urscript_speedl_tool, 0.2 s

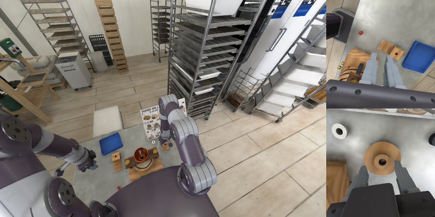R 16 875 415, 0 100 0, 80 0 60, 56. L -380 650 181, 1 100 0, -62 0 78, 18. Base. Camera 930, 0 73 68, 100 0 0

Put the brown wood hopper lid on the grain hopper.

speedl(in_tool([0.001, -0.002, 0.000, 0.00, 0.00, 0.00]), a=5) # right
rq_move(103) # right
speedl(in_tool([0.099, 0.044, -0.003, 0.02, 0.00, -0.15]), a=5) # left
rq_move(206) # left
set_base([0.000, 0.000, 0.00])
